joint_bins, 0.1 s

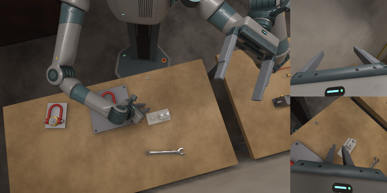R joints 65 14 -74 87 -87 81 -77, 534 97 972, -32 43 -85, 61 78 16, 27. L joints 66 56 0 140 63 -92 -116, 533 343 1518, 97 -23 -7, -19 -90 40, 128. Torso joints 814. Camera 694 118 1976, -22 -3 -98, -13 99 0

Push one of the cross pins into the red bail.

125 125 130 125 127 122 138 54 128 128 128 128 128 128 128 255 128
